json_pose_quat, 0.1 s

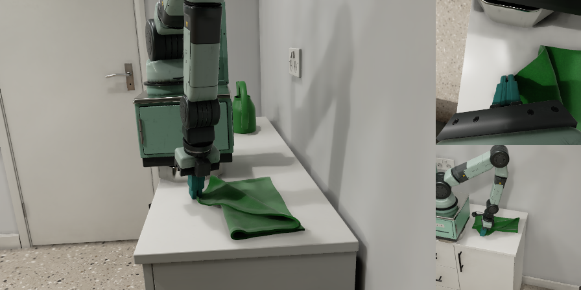R 207 23 818, -28 -12 -95, -38 93 0, 3. Camera 1075 78 1174, -96 1 -27, 2 100 -5
{"arm": {"position": [0.207, 0.023, 0.818], "rotation": [0.150, 0.190, -0.970, 0.031], "gripper": 0.003}}

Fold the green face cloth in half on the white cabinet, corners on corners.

{"arm": {"position": [0.205, 0.025, 0.816]}}
